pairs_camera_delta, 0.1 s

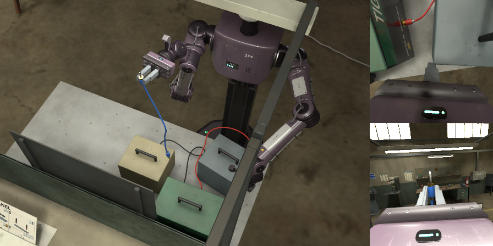R -146 -152 1499, -54 58 -62, -84 -47 29, 17. L 247 304 2007, -19 40 89, 61 -67 43, 0. Base. Camera 2046, 0 -53 -85

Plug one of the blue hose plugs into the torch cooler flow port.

R: position x=+0 y=-2 z=+1 rotation rx=+0.0 ry=-0.1 rz=+0.1 grip=-16 | L: position x=+13 y=+0 z=-3 rotation rx=+0.8 ry=-0.5 rz=+0.3 grip=+1 | base forward=+0 left=+0 turn_left=+0.0
